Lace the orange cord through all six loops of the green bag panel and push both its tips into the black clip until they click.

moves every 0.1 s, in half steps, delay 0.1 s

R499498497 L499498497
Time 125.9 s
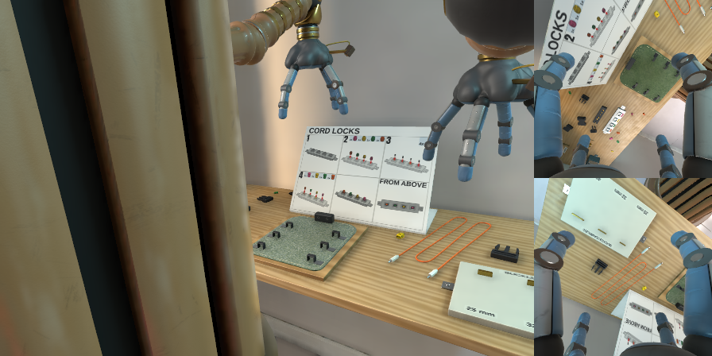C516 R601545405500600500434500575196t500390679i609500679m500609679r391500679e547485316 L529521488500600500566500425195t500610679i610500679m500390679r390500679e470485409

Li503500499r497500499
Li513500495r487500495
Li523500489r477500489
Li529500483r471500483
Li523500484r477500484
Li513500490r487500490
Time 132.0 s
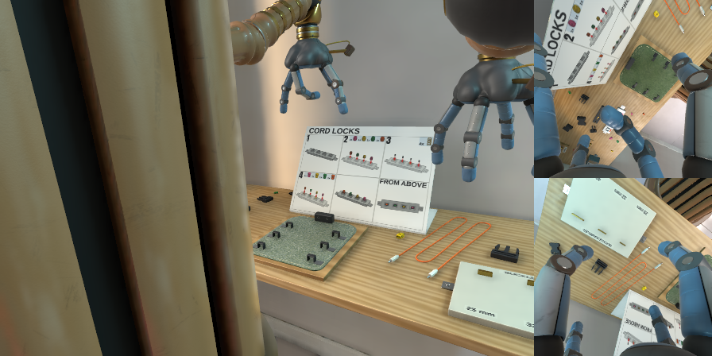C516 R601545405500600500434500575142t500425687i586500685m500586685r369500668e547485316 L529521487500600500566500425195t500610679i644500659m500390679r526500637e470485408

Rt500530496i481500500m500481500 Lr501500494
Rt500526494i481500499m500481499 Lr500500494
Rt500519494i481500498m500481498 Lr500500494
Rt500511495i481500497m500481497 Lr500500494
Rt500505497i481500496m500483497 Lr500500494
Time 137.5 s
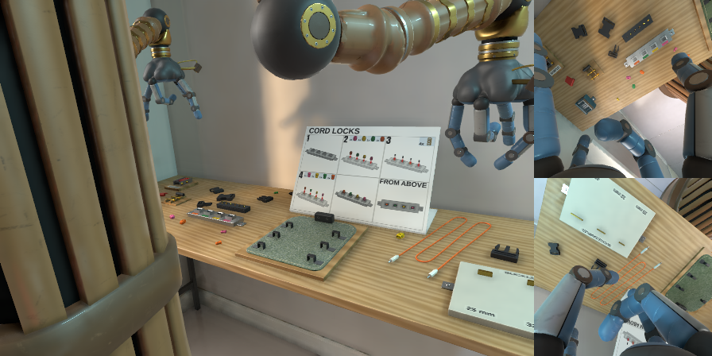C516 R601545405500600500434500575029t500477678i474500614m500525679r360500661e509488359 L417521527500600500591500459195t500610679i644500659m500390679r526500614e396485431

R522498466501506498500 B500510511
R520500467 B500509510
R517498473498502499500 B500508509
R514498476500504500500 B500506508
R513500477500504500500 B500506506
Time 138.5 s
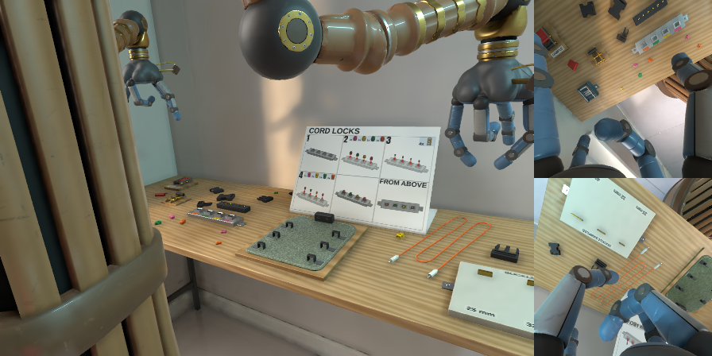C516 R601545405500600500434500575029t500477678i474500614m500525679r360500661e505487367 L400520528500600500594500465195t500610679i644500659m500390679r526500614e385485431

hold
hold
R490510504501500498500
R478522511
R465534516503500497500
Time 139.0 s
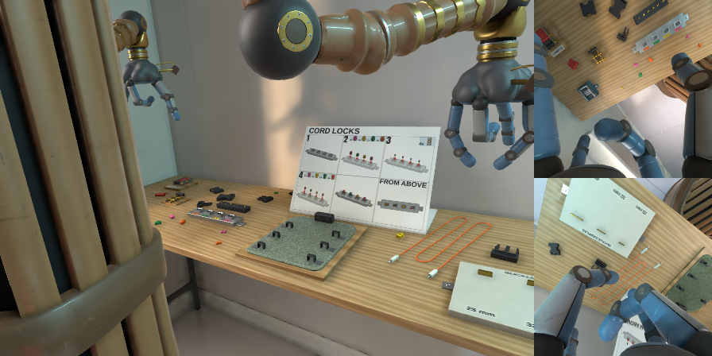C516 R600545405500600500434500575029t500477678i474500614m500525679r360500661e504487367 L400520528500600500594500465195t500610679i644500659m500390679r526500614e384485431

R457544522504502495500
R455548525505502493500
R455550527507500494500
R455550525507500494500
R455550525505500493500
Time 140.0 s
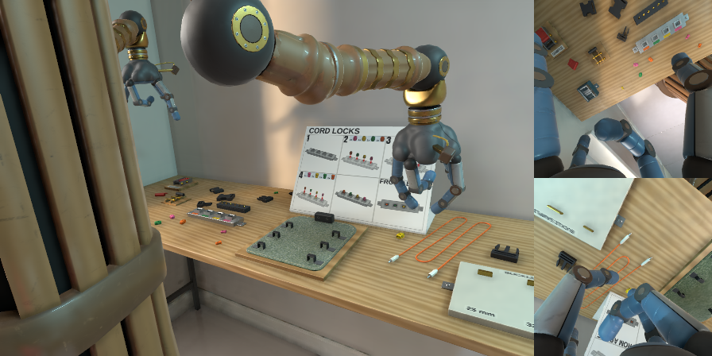C516 R578572419509599507435500576029t500477678i474500614m500525679r360500661e488488353 L400521528500600500594500465195t500610679i644500659m500390679r526500614e384485431

R463554522504500495500
R474560516503500497500
R484562509503500497500
R489552506
R492536503503500499500
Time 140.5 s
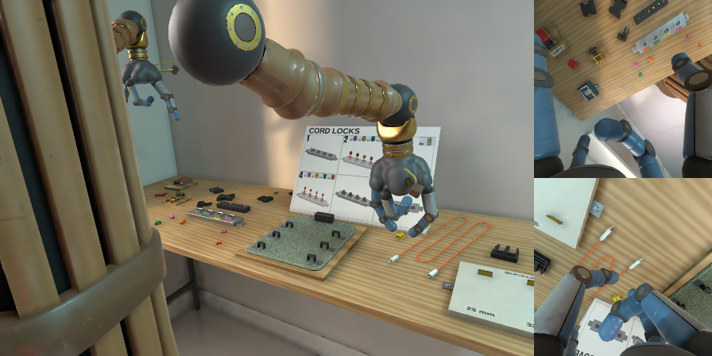C516 R570588425513599510436501577029t500477678i474500614m500525679r360500661e486488352 L400521528500600500594500465195t500610679i644500659m500390679r526500614e384485431

R496516500
R497504497
hold
hold
R500502500
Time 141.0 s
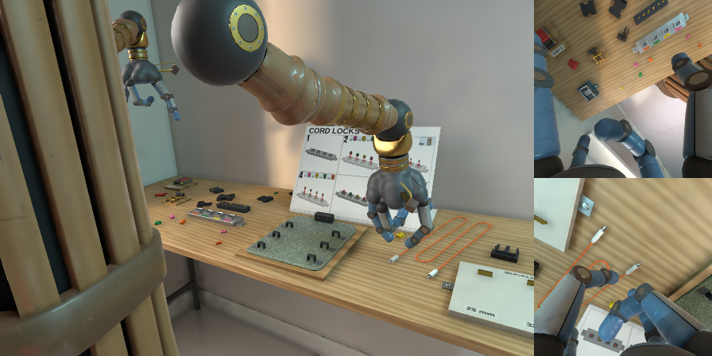C516 R569593425513599511436500577029t500477678i474500614m500525679r360500661e487488352 L400520528500600500594500465195t500610679i644500659m500390679r526500614e384485431

R500510500
R499516497500502500500
R497520497
R497522497
R498520499
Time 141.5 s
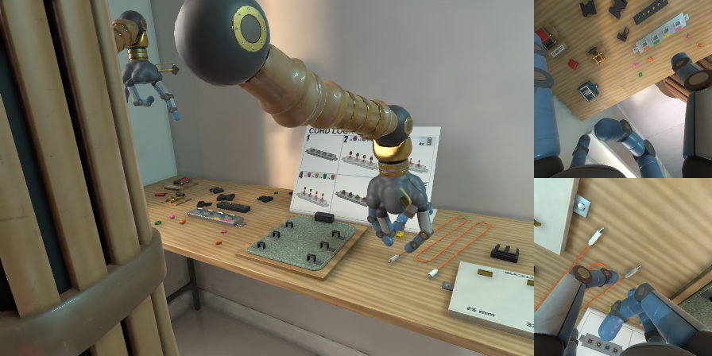C516 R569597425513599511436500577029t500477678i474500614m500525679r360500661e488488353 L400521529500600500594500465195t500610679i644500659m500390679r526500614e384485431

R496516499501502498500
R499510497
R499504497
hold
hold
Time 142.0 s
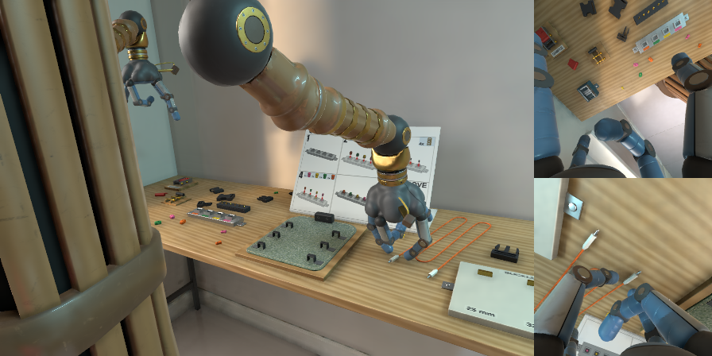C516 R569601425514598511437500578029t500477678i474500614m500525679r360500661e488488354 L400521528500600500594500465195t500610679i644500659m500390679r526500614e384485431

hold
R499500497
hold
R498500499
R498500499
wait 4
R499500497
hold
R500502500
R500502500
hold
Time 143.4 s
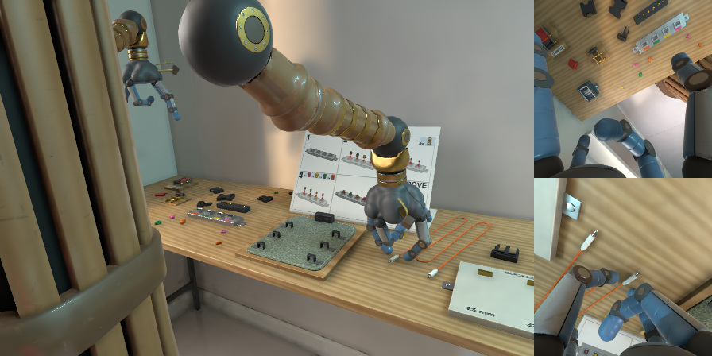C516 R568602425514598511437500578029t500477678i474500614m500525679r360500661e489488354 L400521528500600500594500465195t500610679i644500659m500390679r526500614e384485431

R499502497
hold
R499498497
Rm500501502
Rm500501501
hold
Rm500501500
hold
Rt500502498m500501499
Rm500502500
hold
Rt500501499m500500501
hold
Rm500499500
Rm500498500
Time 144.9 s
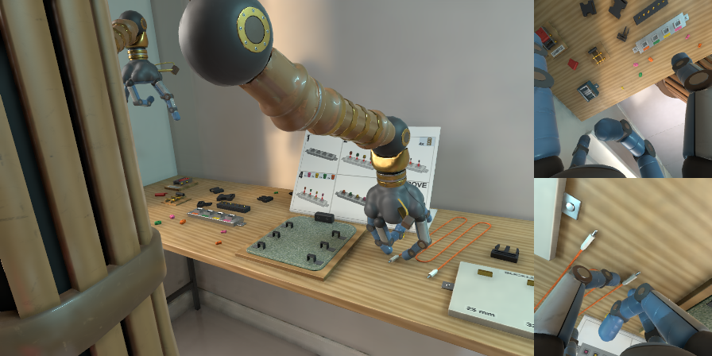C516 R568602426514598511437500578026t500480675i474500614m500525679r360500661e488488354 L400520528500600500594500465195t500610679i644500659m500390679r526500614e384485431

Rt500503502m500501500
Rm500497500
Rt500503502m500497500
Rt500503502
hold
Rt500504501
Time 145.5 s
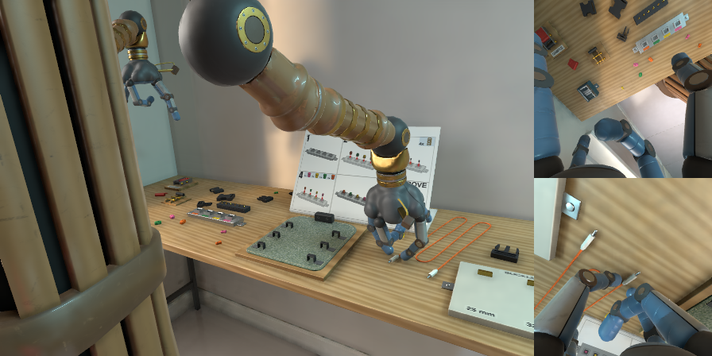C516 R568602426514598511437500578020t500483678i474500614m500522679r360500661e488488354 L400521528500600500594500465195t500610679i644500659m500390679r526500614e384485431

Rt500507498
Rt500509497
Rt500510495m500499500
Rt500509496
Rt500505497
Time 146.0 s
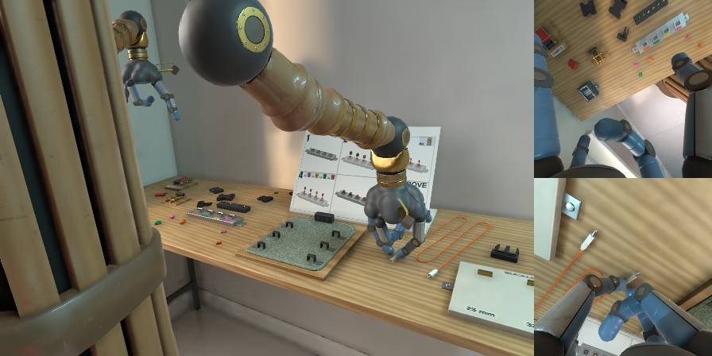C516 R568602425514598511437500578007t500495675i474500614m500521679r360500661e488488354 L400521528500600500594500465195t500610679i644500659m500390679r526500614e384485431

hold
hold
Rt500499500
hold
hold
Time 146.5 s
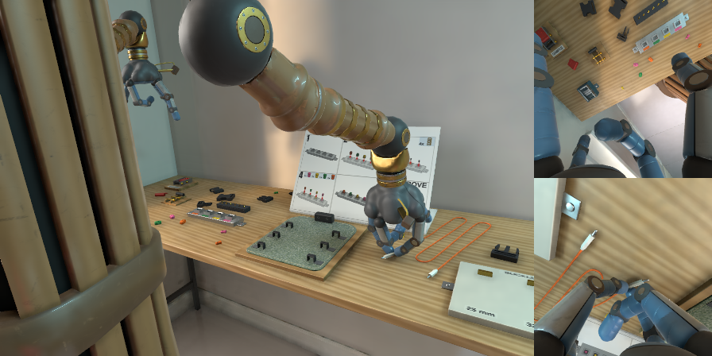C516 R568602425514598511437500578003t500499673i474500614m500521679r360500661e488488354 L400521528500600500594500465195t500610679i644500659m500390679r526500614e384485431

hold
hold
hold
hold
hold
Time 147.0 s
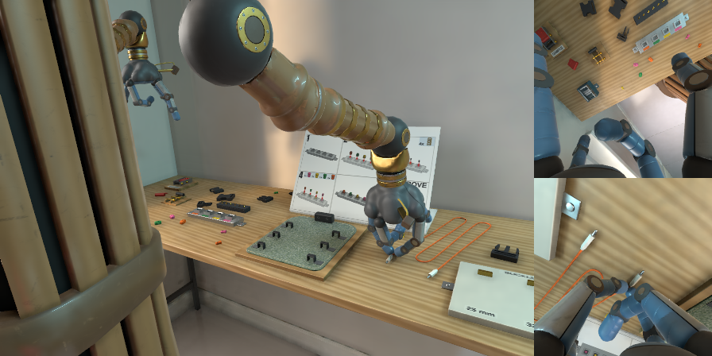C516 R568602425514598511437500578004t500498673i474500614m500521679r360500661e488488354 L400521528500600500594500465195t500610679i644500659m500390679r526500614e384485431

hold
hold
hold
hold
hold
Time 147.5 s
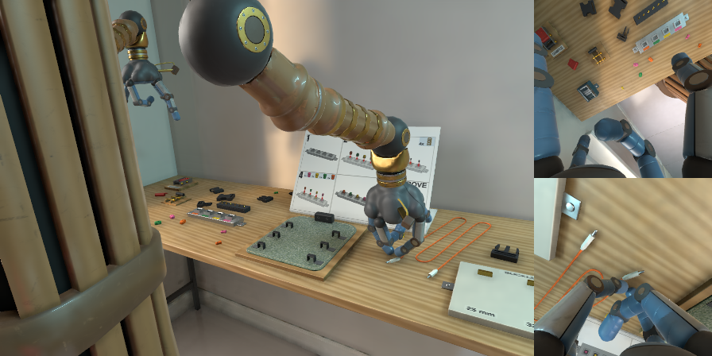C516 R568602425514598511437500578004t500498673i474500614m500521679r360500661e488488354 L400521528500600500594500465195t500610679i644500659m500390679r526500614e384485431

hold
hold
hold
hold
hold
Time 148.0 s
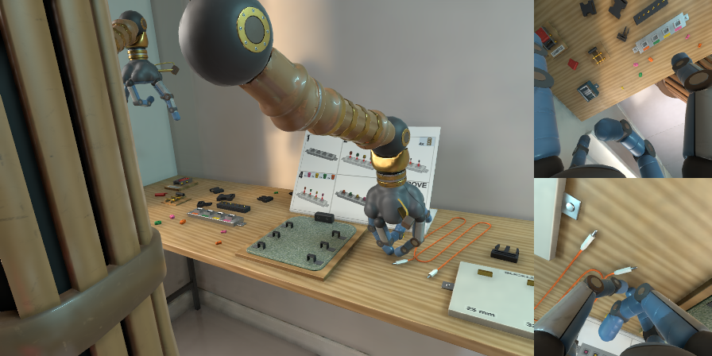C516 R568602425514598511437500578004t500498673i474500614m500521679r360500661e488488354 L400521528500600500594500465195t500610679i644500659m500390679r526500614e384485431

hold
hold
hold
hold
hold
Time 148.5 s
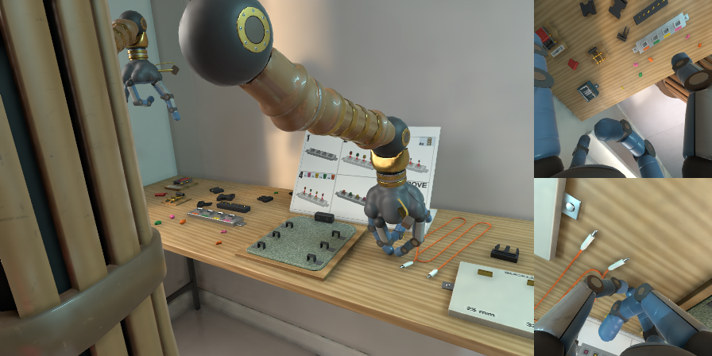C516 R568602425514598511437500578004t500498673i474500614m500521679r360500661e488488354 L400521528500600500594500465195t500610679i644500659m500390679r526500614e384485431

hold
hold
hold
hold
hold
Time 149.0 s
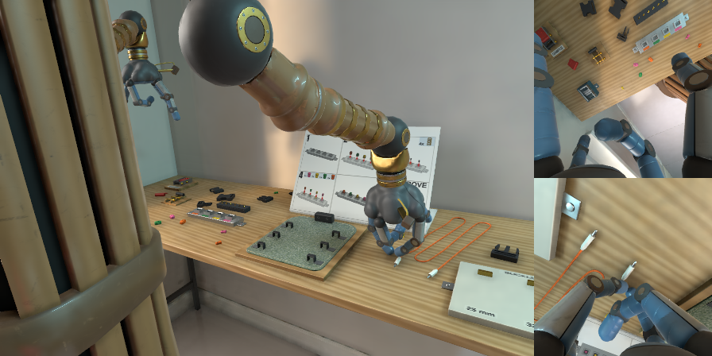C516 R568602425514598511437500578004t500498673i474500614m500521679r360500661e488488354 L400521528500600500594500465195t500610679i644500659m500390679r526500614e384485431

hold
hold
hold
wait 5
R501494498499500502500
R501488496499498502500
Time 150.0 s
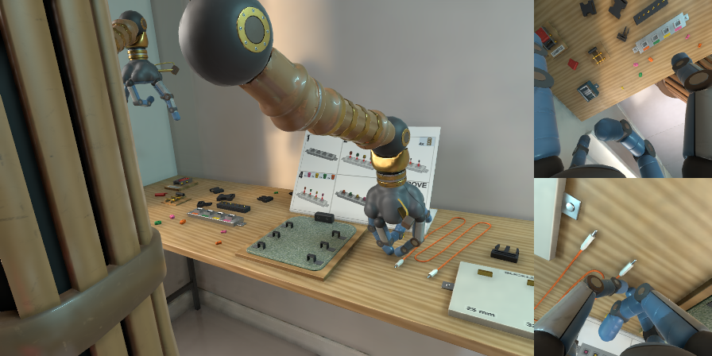C516 R568602425514598511437500578004t500498673i474500614m500521679r360500661e488488354 L400521528500600500594500465195t500610679i644500659m500390679r526500614e384485431

R501484496499498502500
R500484496499498504500
R500490496
hold
hold
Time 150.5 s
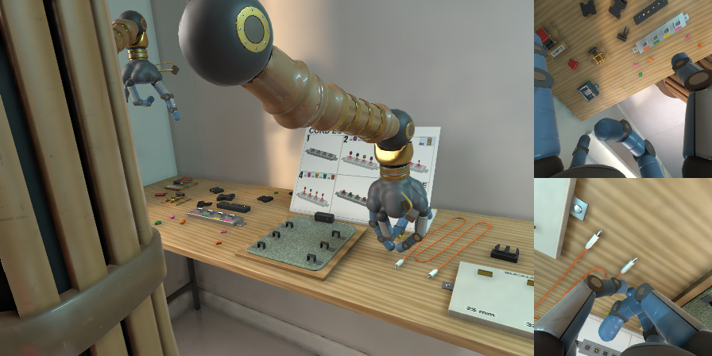C516 R569598425512599510436500577004t500498673i474500614m500521679r360500661e488488354 L400520528500600500594500465195t500610679i644500659m500390679r526500614e384485431

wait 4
R500498500
hold
hold
hold
Rt500494502m500498500
Rm500499500
Rt500494502
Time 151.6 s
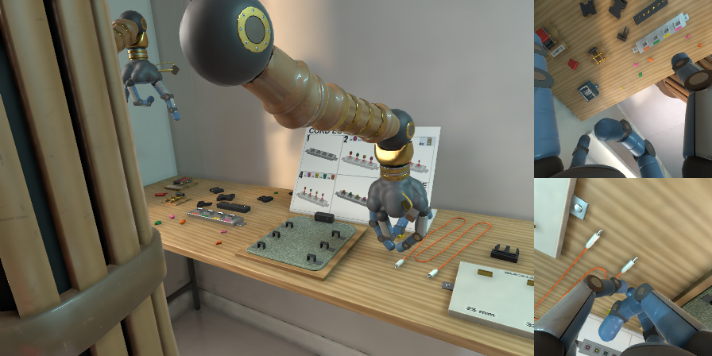C516 R569598425511599510436500577005t500497673i474500614m500520679r360500661e489488354 L400521528500600500594500465195t500610679i644500659m500390679r526500614e384485431

Rt500494502
Rt500494502
Rt500494502
Rt500494501
hold
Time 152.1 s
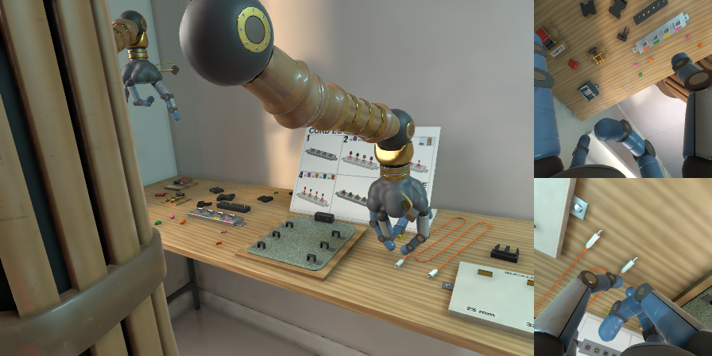C516 R569598425511599510436500577014t500486677i474500614m500520679r360500661e489488354 L400521528500600500594500465195t500610679i644500659m500390679r526500614e384485431

Rt500499500
Rt500502499
hold
Rt500501499
R499498497t500500499
R500498494497498501500
R500500489497496503500
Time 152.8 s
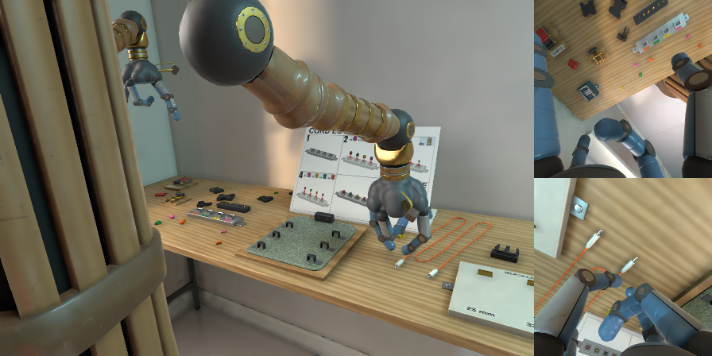C516 R569598425511599510436500577016t500484676i474500614m500520679r360500661e489488354 L400521528500600500594500465195t500610679i644500659m500390679r526500614e384485431

R501500486495492507500
R503500482492490510500
R502504484493492508500
R501510487496494505500
R500510494497496503500
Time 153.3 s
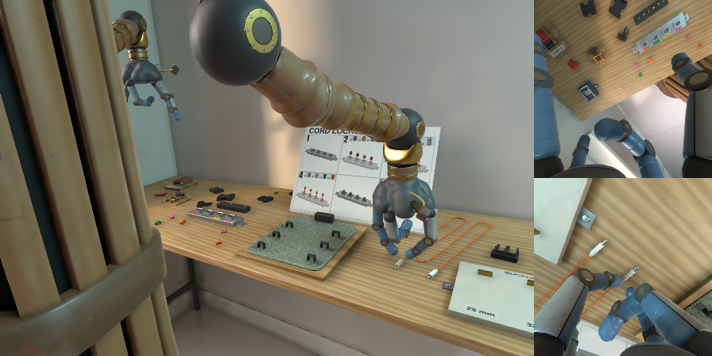C516 R569600421505600505431500572016t500484676i474500614m500520679r360500661e491488357 L400521529500600500594500465195t500610679i644500659m500390679r526500614e384485431

R499508497
R499504497
hold
hold
hold
R501500498503500503500
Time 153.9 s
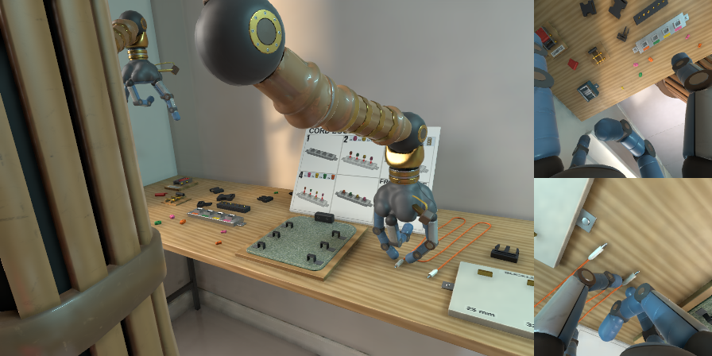C516 R569601420504600504430500571016t500484676i474500614m500520679r360500661e492488358 L400520528500600500594500465195t500610679i644500659m500390679r526500614e384485431

R501500498506500507500
R501500496505500504500
hold
hold
R498500499
hold
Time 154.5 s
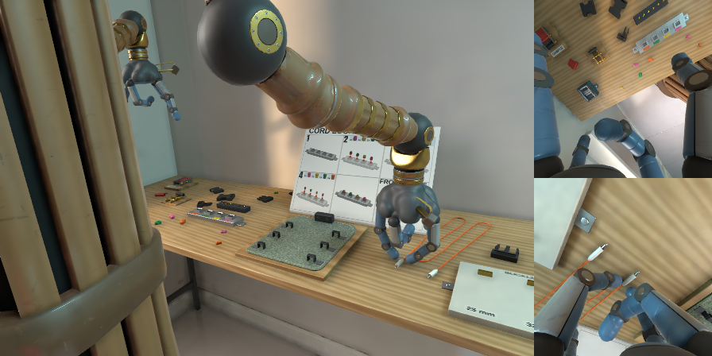C516 R569601420501600507430496571016t500484676i474500614m500520679r360500661e493488359 L400521528500600500594500465195t500610679i644500659m500390679r526500614e384485431

R499500497
R499500497
hold
R501500498
hold
R498500499
R498500499
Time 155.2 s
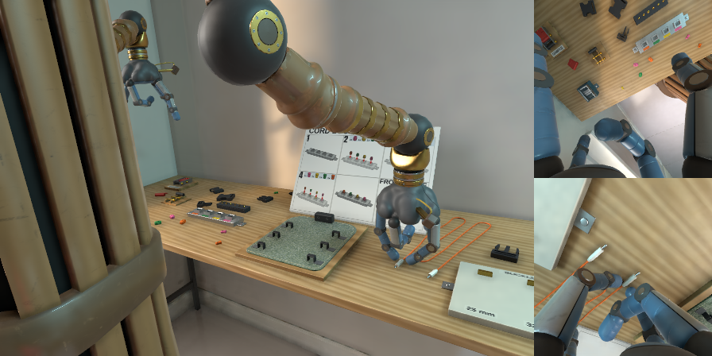C516 R570602420501600507430496571016t500484676i474500614m500520679r360500661e493488359 L400520528500600500594500465195t500610679i644500659m500390679r526500614e384485431

hold
R499502497m501501500
hold
R499498497m501502501
Rm501503502
Rm500502501
Rm500501501
Rm499500500
hold
Rm499497500
Rm498497500
Rm498497500
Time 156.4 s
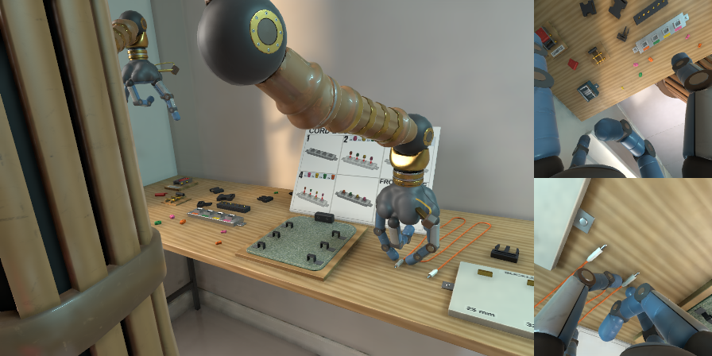C516 R569602420501600507430496571015t500484676i474500614m500519679r360500661e493488359 L400521528500600500594500465195t500610679i644500659m500390679r526500614e384485431

Rm499497500
Rm500497500
Rm501497500
Rm502497500
Rm503497499
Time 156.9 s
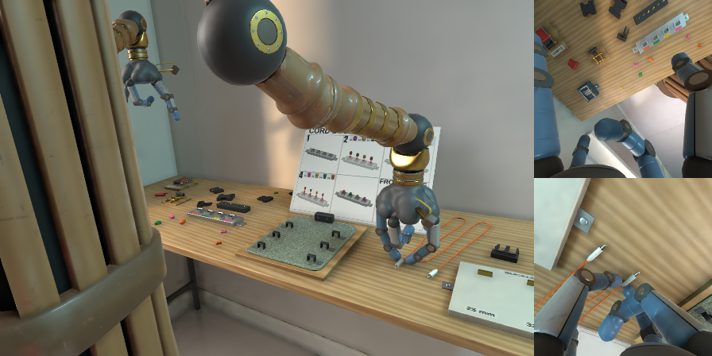C516 R569602420501600507430496571011t500484676i474500614m499515679r360500661e493488359 L400521528500600500594500465195t500610679i644500659m500390679r526500614e384485431

Rm504498499
Rm503500499
Rm501502500
Rm498502501
hold
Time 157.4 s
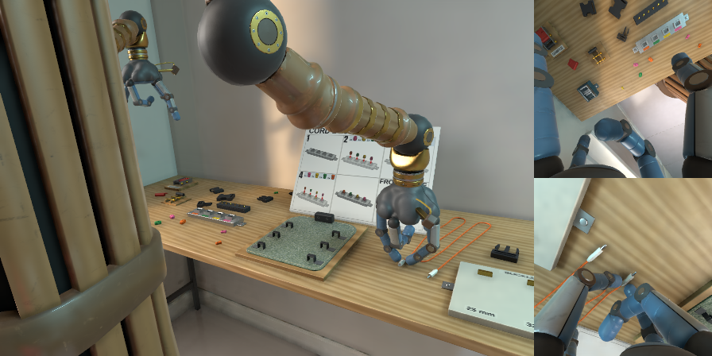C516 R569602420501600507430496571010t500484676i474500614m503513678r360500661e493488359 L400520528500600500594500465195t500610679i644500659m500390679r526500614e384485431

Rm497501501
Rm496502501
Rm495503501
hold
Rm498504501
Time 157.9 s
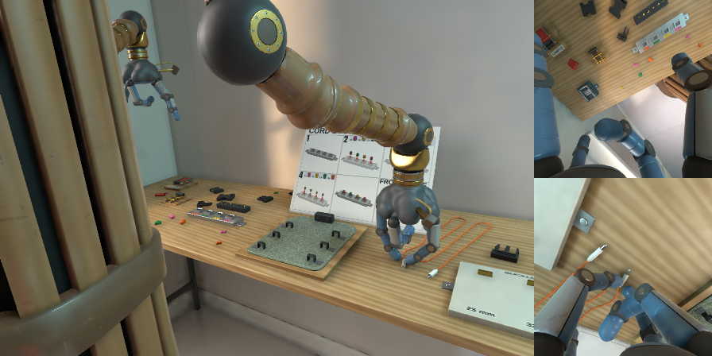C516 R569602420501600507430496571011t500484676i474500614m498515679r360500661e493488359 L400521528500600500594500465195t500610679i644500659m500390679r526500614e384485431

Rt500502500m501503500
Rt500503502m504497500
Rm505497500
Rt500503502m505497500
Rt500504501m505497500
Rt500506499m502497500
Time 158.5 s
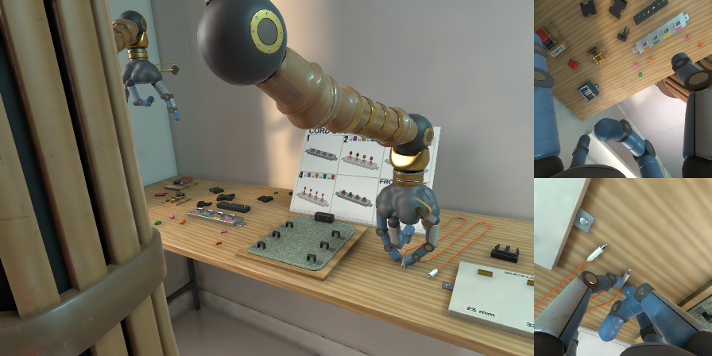C516 R569602420501600507430496571007t500487677i474500614m501514679r360500661e493488359 L400521528500600500594500465195t500610679i644500659m500390679r526500614e384485431

Rt500508497m499497500
Rt500509495m495497500
Rm495497500
Rt500503498m495496499
Rt500500499m495495498
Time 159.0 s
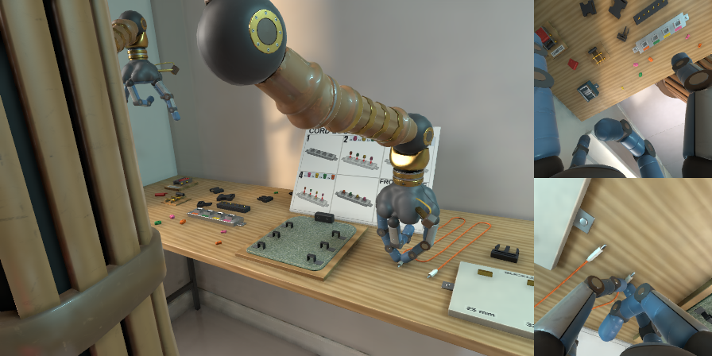C516 R569602420501600507430496571000t500496675i474500614m502511680r360500661e493488359 L400521528500600500594500465195t500610679i644500659m500390679r526500614e384485431

Rt500497501m495495497
Rt500495502m495497498
Rt500495502m496499499
R500500500t500496501m498500500
R498498499499500497500t500499499m502502500
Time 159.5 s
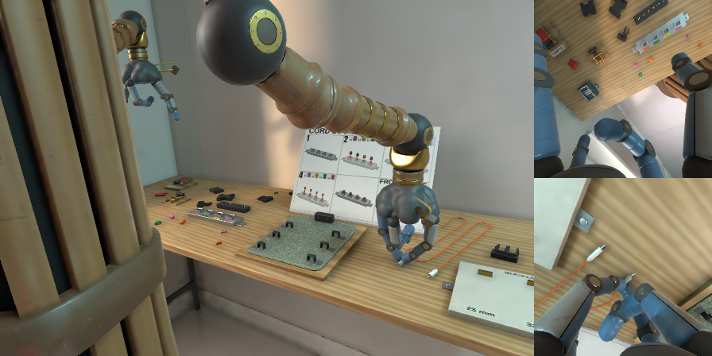C516 R569602420501600507430496571000t500493676i474500614m497508678r360500661e493488359 L400521528500600500594500465195t500610679i644500659m500390679r526500614e384485431

R496494500495500496500t500504498m504504501
R494490504495500496500m505503501
R493488506t500502500m502501501
R500502496502500501500t500500501m500499500
hold
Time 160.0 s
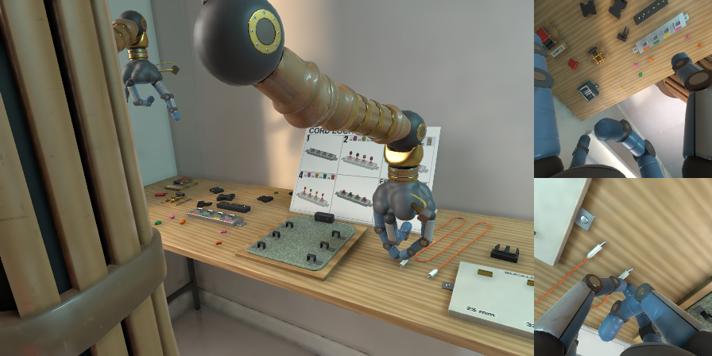C516 R568600421503600504430500571000t500495675i474500614m501512679r360500661e492488358 L400521528500600500594500465195t500610679i644500659m500390679r526500614e384485431

hold
hold
hold
Rt500494502m499496498
hold
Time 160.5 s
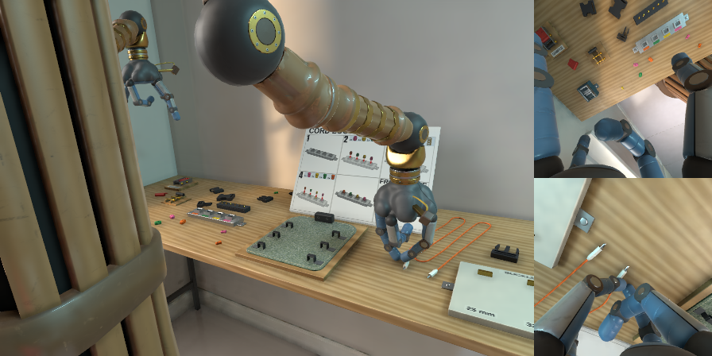C516 R569601420503600505430498571000t500494676i474500614m501511679r360500661e492488358 L400520528500600500594500465195t500610679i644500659m500390679r526500614e384485431

Rt500494502
Rt500494502
Rt500494501
Rt500494501
Rt500494502
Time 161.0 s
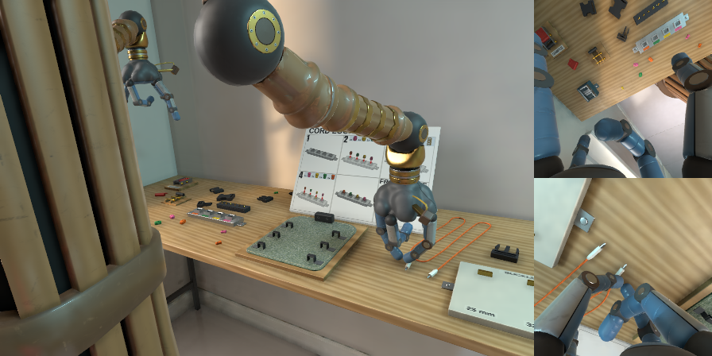C516 R569601420503600505430498571002t500486677i474500614m500508678r360500661e492488358 L400521528500600500594500465195t500610679i644500659m500390679r526500614e384485431

Rt500494501
Rt500494501
Rt500494501
Rt500494501
Rt500494501
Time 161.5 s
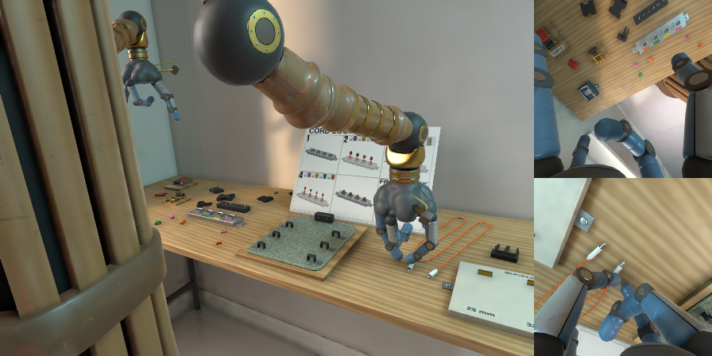C516 R569601420503600505430498571007t500481677i474500614m500508678r360500661e492488358 L400521528500600500594500465195t500610679i644500659m500390679r526500614e384485431

Rt500494501
Rt500494501
Rt500494501
Rt500494501
Rt500494501
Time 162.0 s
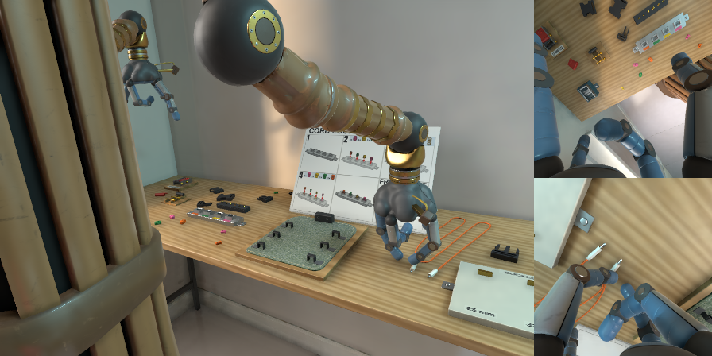C516 R569601420503600505430498571013t500475677i474500614m500508678r360500661e492488358 L400521528500600500594500465195t500610679i644500659m500390679r526500614e384485431

Rt500494501
Rt500494500
Rt500494500
Rt500494500
Rt500496500
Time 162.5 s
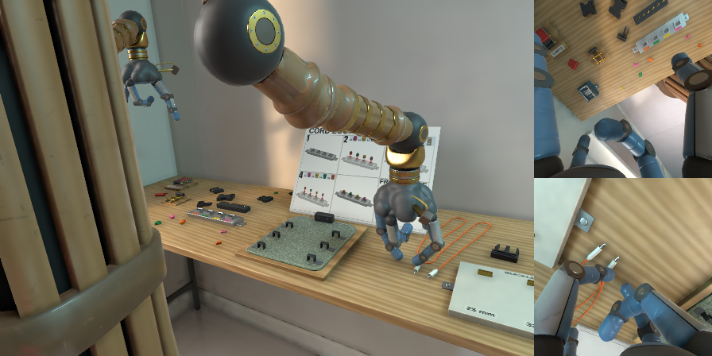C516 R569601420503600505430498571021t500467676i474500614m500508678r360500661e492488358 L400521528500600500594500465195t500610679i644500659m500390679r526500614e384485431

Rt500500499
Rt500506498
Rt500507498
Rt500503500
Rt500498502
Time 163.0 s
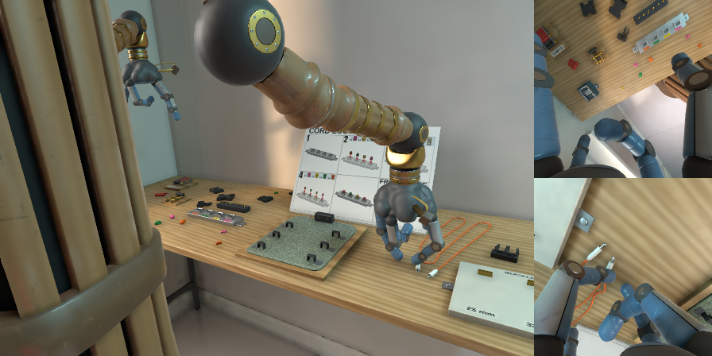C516 R569601420503600505430498571017t500471674i474500614m500508678r360500661e492488358 L400520528500600500594500465195t500610679i644500659m500390679r526500614e384485431

Rt500499501
Rt500500499
Rt500500499
Rt500500499
Rt500501499
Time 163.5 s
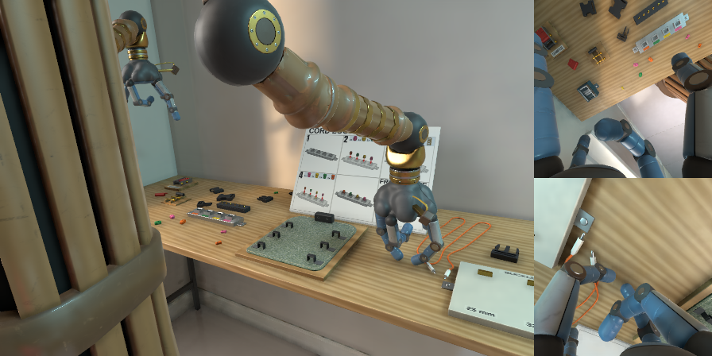C516 R569601420503600505430498571018t500470675i474500614m500508678r360500661e492488358 L400521528500600500594500465195t500610679i644500659m500390679r526500614e384485431

Rt500502499
Rt500503498
Rt500501500
Rt500501500
Rt500500499
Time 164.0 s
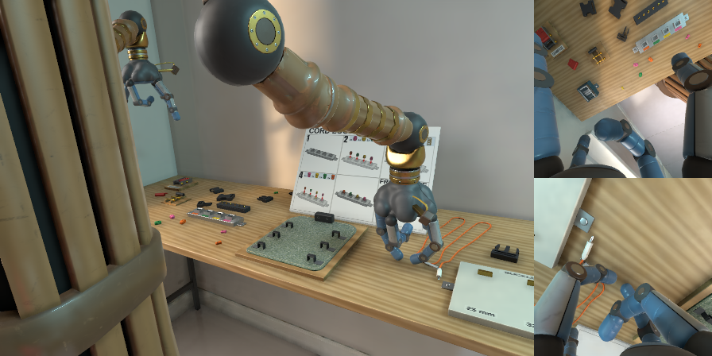C516 R569601420503600505430498571016t500473673i474500614m500508678r360500661e492488358 L400521528500600500594500465195t500610679i644500659m500390679r526500614e384485431

Rt500499500
Rt500499499
Rt500501499
hold
hold
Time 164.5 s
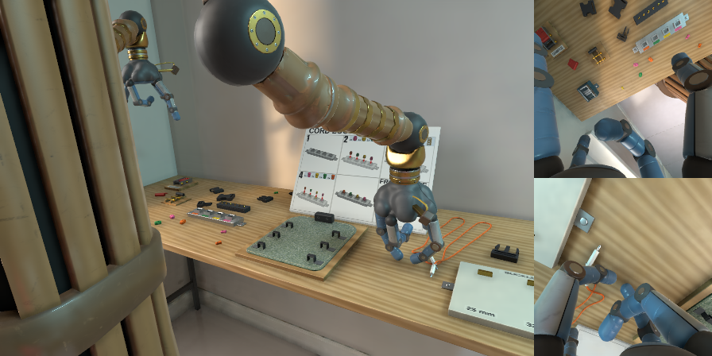C516 R569601420503600505430498571016t500472672i474500614m500508678r360500661e492488358 L400521528500600500594500465195t500610679i644500659m500390679r526500614e384485431

Rt500500501
Rt500500501
Rt500500499
Rt500499499
Rt500500499
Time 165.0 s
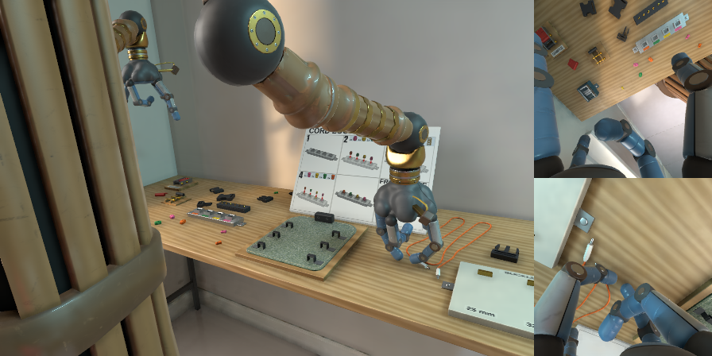C516 R569601420503600505430498571015t500473672i474500614m500508678r360500661e492488358 L400521528500600500594500465195t500610679i644500659m500390679r526500614e384485431

Rt500501499
hold
Rt500501500
Rt500499502
Rt500499501
